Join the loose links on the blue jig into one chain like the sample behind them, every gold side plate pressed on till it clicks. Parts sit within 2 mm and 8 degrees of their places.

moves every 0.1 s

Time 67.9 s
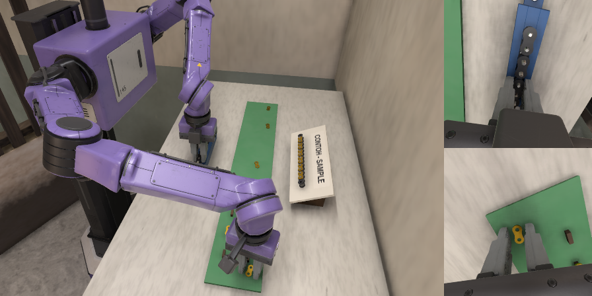C538 R512657342500600500409500540022e432585360 L482649426500600501402500518014e478554500

L500502501
hold
hold
L500500500
hold
R500500500500500500487 L500500500500500500514
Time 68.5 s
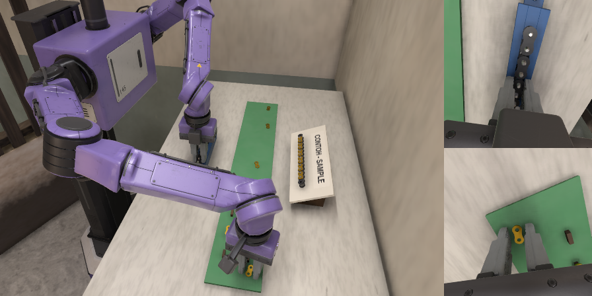C538 R512657342500600500408500540022e432585360 L482649426500600501402500518014e478554500

L500500500499500500508
hold
hold
R500495501 L500494501
R500485501500500500496 L500485501e500495505
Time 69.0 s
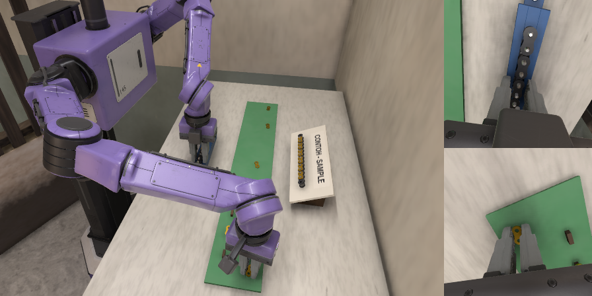C538 R512657342500600500408500540012e432585360 L482649426500600500402500518022e478554500

R497474506 L507480507e504493512
R492466517500499500500 L519484519e510492521
R486468530500498501500 L532491531500499500500e514493528
R481477543500496501500 L539497538500498500500e516494532
R477488551500496501500 L540499539501497500500e516497533
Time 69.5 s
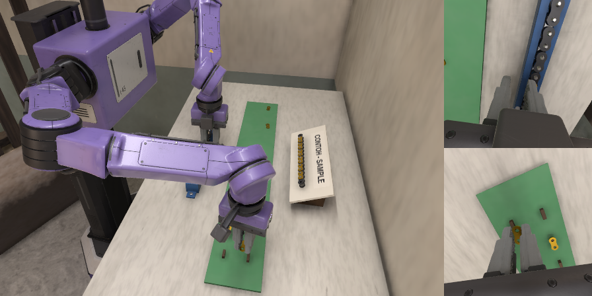C538 R508644351501600499408501538012e424579358 L492643435500600499401500517022e483550510

R475496554501495501500 L541500539501497500500
R475499555501495501500e482499494 L540500539
R475500555501495501500 L541500539500498500500
R475500555501495501500 L541500539500497500500
R475500555501495501500 L541500539500497500500
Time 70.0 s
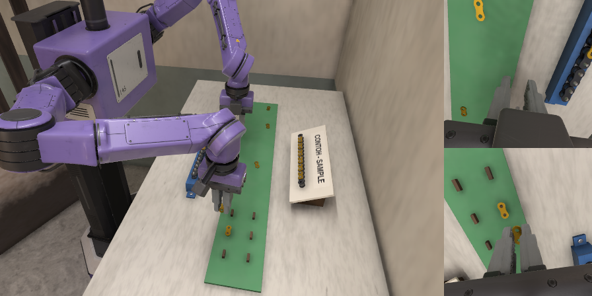C538 R497643376500600499405501531012e416577355 L511643453500600500401500513022e489550525

R475500555501495501500 L540500539500497500500
R475500555500495500500 L540500539501497500500
R475500555500495500500e504496502 L541503539501497500500e509509526
R475501554501495501500 L540506538e510512525
R478501549501496501500 L536511534500498499500e509513521
